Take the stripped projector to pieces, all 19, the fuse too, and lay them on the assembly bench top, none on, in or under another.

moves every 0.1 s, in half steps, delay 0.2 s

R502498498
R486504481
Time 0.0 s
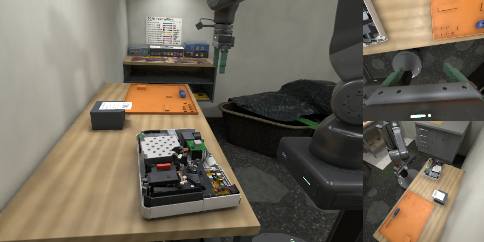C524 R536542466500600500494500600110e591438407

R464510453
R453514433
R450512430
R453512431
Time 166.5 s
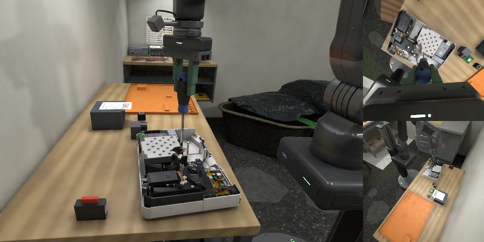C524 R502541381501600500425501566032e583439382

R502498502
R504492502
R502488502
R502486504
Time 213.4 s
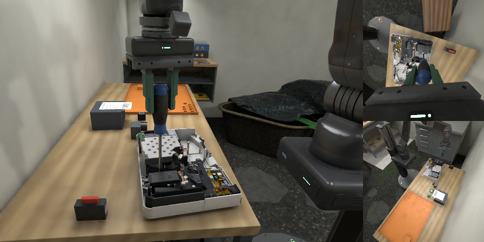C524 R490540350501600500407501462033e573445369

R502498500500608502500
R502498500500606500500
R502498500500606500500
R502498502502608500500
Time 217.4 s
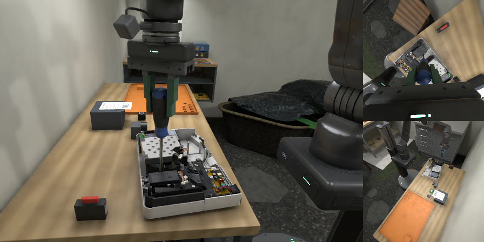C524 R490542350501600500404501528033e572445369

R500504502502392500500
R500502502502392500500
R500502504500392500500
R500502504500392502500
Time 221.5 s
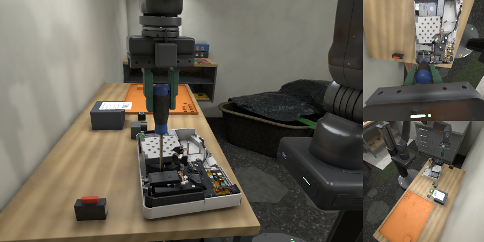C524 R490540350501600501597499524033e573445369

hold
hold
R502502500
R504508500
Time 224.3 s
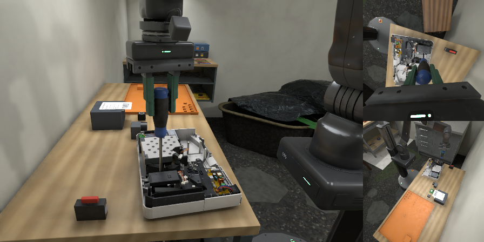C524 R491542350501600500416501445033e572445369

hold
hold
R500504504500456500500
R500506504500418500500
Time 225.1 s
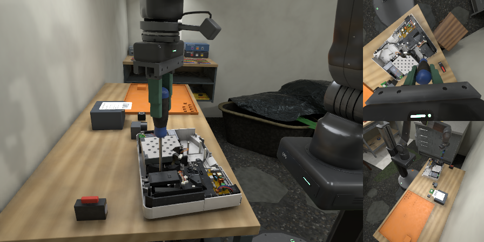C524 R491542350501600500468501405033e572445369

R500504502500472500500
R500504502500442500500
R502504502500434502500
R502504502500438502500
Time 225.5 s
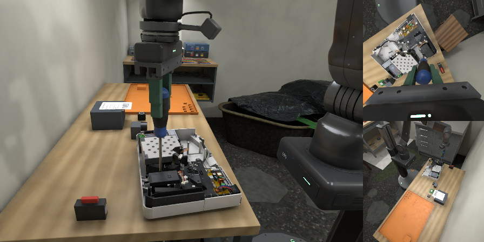C524 R490542350501600500477501403033e572445369

R502504502500460500500
hold
hold
hold
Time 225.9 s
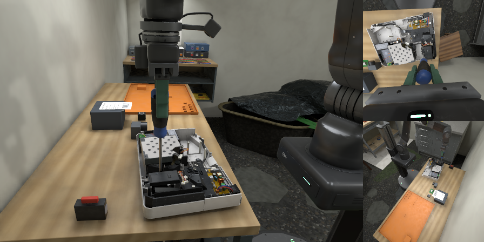C524 R491542350501600500519500402033e572445369

R504504504
R506504506
hold
hold
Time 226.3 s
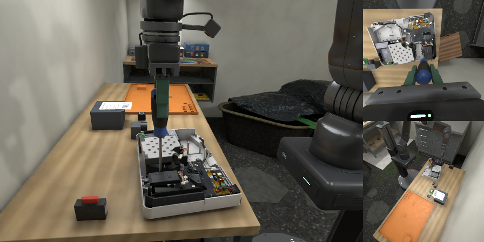C524 R491542350501600500519500402033e572445369

hold
R498504500
R494502500
hold
hold
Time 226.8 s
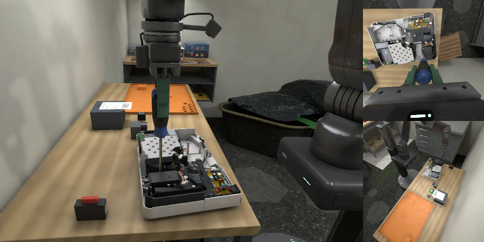C524 R491542350501600500519500402033e572445369

hold
R500498502
R500492500
R502488502
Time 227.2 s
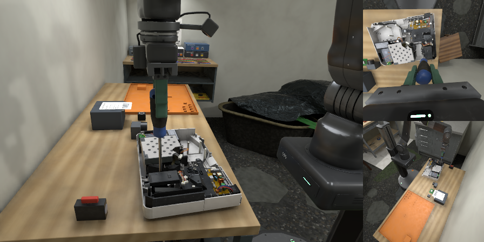C524 R490542350502600500519500402033e571445368

R504486502500506504500
R506490502500542502500
R504494502500578500500
R502498502500594500500
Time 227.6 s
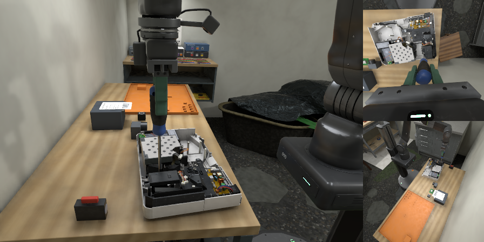C524 R490540350501600501518500402033e573445369

R502500502502598500500
R502498502502598502500
R502498500502596502500
R504498502500596500500
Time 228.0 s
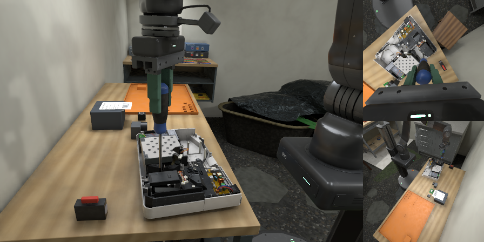C524 R490540350501600500462501408033e573444369

R502498502500598500500
R500498502500598500500
R502498502500598502500
R504498502502598502500
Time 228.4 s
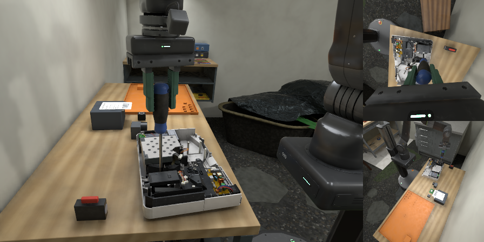C524 R490540350501600501406501466033e573444369

R504498502502598500500
R502498500500598500500
R500498502500596500500
R502498502500596500500
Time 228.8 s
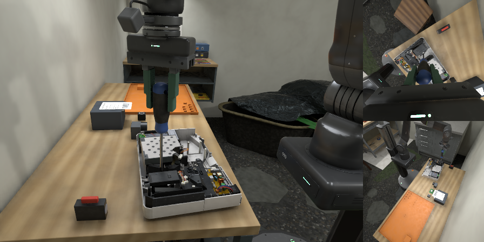C524 R491540350501600501405500530033e573444369

R502500502500598502500
R502498500500598502500
R502498500500590500500
R502498500500556500500
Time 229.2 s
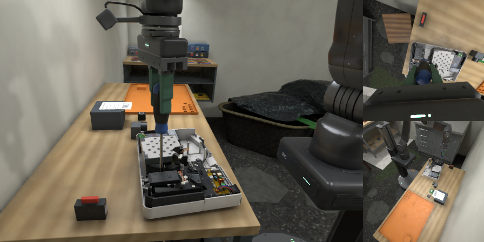C524 R490540350501600501459500591033e573444369

R502498502500520500500
hold
R502498502
hold
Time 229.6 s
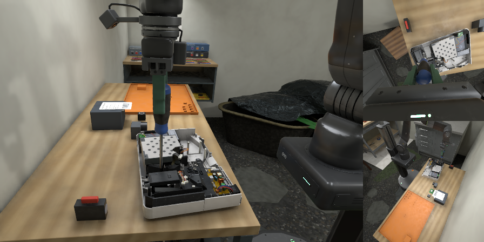C524 R490540350501600500501500600033e573444369

R504504502
R506508502
R504510500
R502508500500496500500
R502508500500468500500
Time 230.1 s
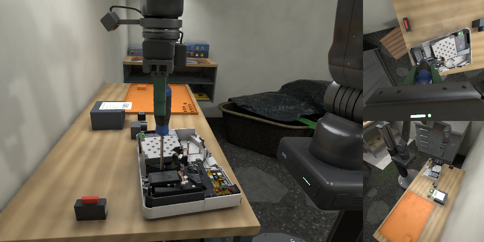C524 R491541350501600500501500600033e573444369

R502508500500436500500
R500508500500422500500
R500508502500424500500
R500510502500452500500
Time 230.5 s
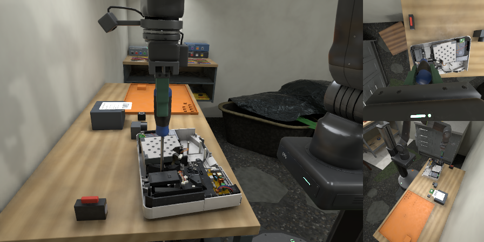C524 R491541350501600501477499597033e572445369

hold
R500510502500496500500
hold
hold
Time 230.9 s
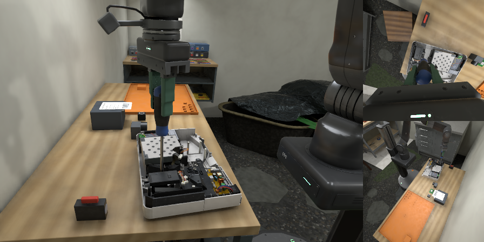C524 R491541350501600501444500583033e572445369

R502504500
R502500500
R502494500
R502492500
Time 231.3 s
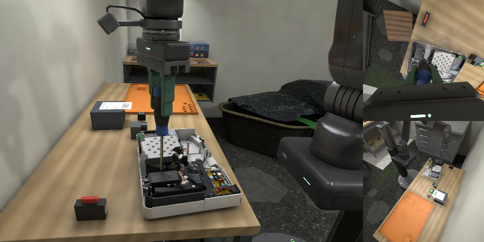C524 R491541350501600501444500583033e572445369

R502492502
hold
hold
hold
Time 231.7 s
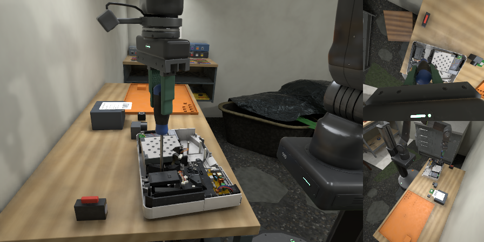C524 R491540350501600501444500583033e573445369

R502500500
R500504498
R500510500
R502512502500494500500
R502506502498456500500
R502502502498422500500
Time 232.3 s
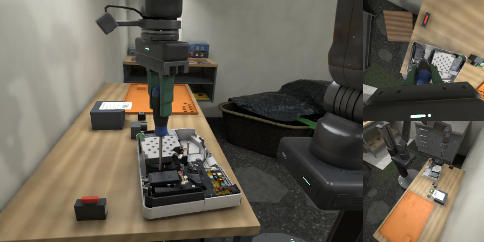C524 R490542349501600501444500583033e572445368

R502502502500442500500
R502502500500478500500
hold
hold
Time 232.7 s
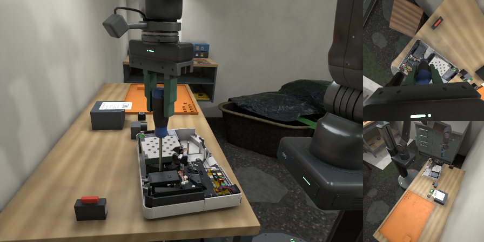C524 R490542350501600500417501556033e572445368

R502502502500456500500
R502502502498410500500
R502502502498394500500
R502502502500392500500
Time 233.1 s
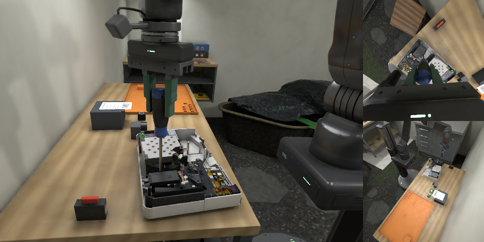C524 R490542349501600501410501543033e572445368

R502502502500392500500
R502502502500400500500
R502502502500436500500
hold
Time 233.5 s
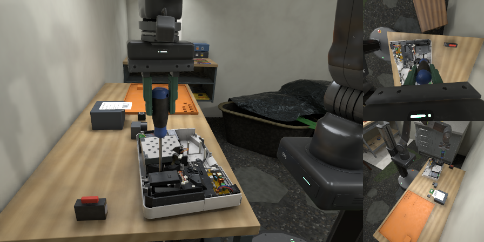C524 R490542350501600501407501464033e572445368

R500502502500496502500
hold
hold
R502496502
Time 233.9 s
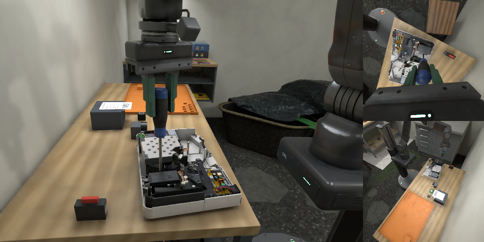C524 R490542350501600501420501440033e572445368

R502490502
R502486502
R502486502500506500500
R508492503500538500500
R514498505500572502500
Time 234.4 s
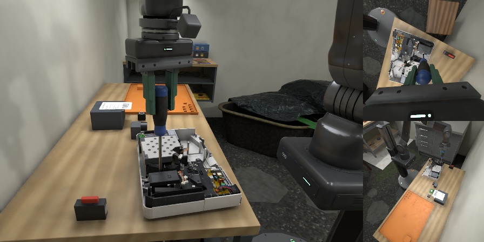C524 R490541350501600501420501440033e573445369

R518498505500586502500
R518496505500588500500
R518496505500588500500
R518498505502588500500
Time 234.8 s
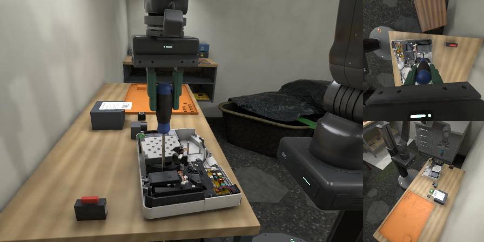C524 R492540350500600501402500481033e575443369

R518498503502588500500
R516498503500584500500
R512498503500552500500
R506498504500518500500
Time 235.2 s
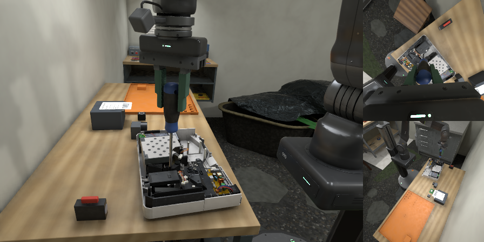C524 R496540351501600501411500546033e577442370

hold
hold
R500504500
R500510500
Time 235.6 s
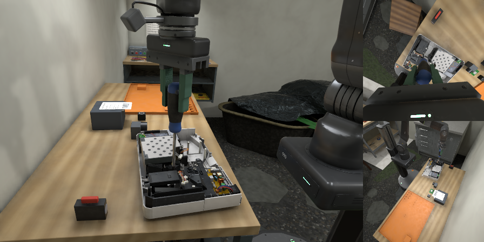C524 R497540351501600501424500565033e578442371

R502512500
R502508502500494500500
R502504502498462500500
R502502502498432500500
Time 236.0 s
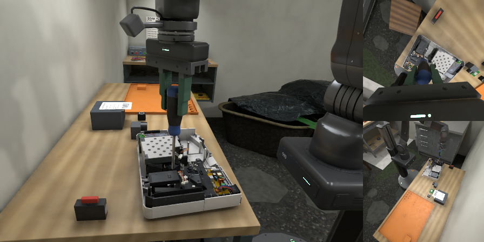C524 R497542351501600501424500565033e577442370

R502500500500450500500
R502500500500482500500
hold
hold
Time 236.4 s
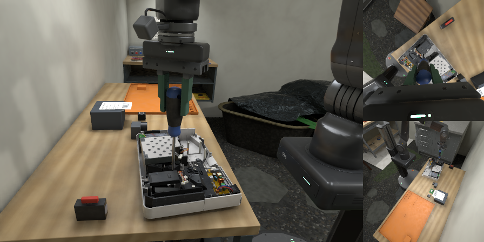C524 R497542351501600501407501537033e577442370

R502502502498454500500
R502502502498418500500
R502502502500440500500
hold
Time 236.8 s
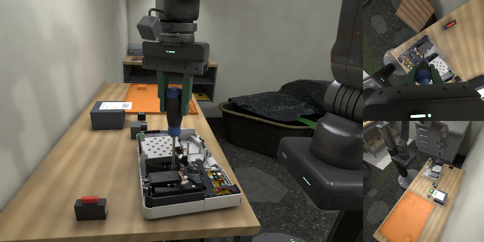C524 R497542351501600501403501523033e577442370

R502502502500496500500
hold
hold
R502500500500456500500
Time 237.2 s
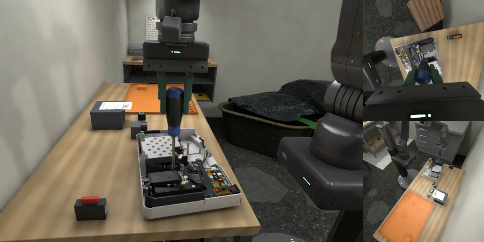C524 R497542351501600501400501496033e577442370

R502500502500418500500
R502500502500440500500
hold
R502500502500496502500
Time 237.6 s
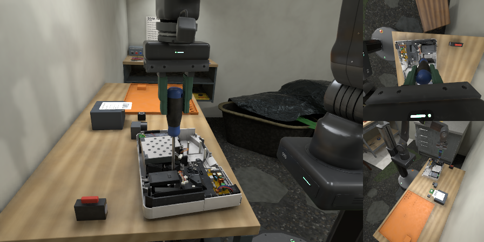C524 R497542351501600501406501466033e577442370

hold
hold
R500500502500456500500
R500500502500410500500
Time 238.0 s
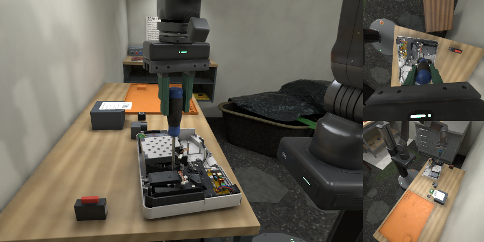C524 R497542351501600501410501457033e578442370

R500500502500396500500
R500500502498394500500
R500502502498392500500
R500502500500400502500
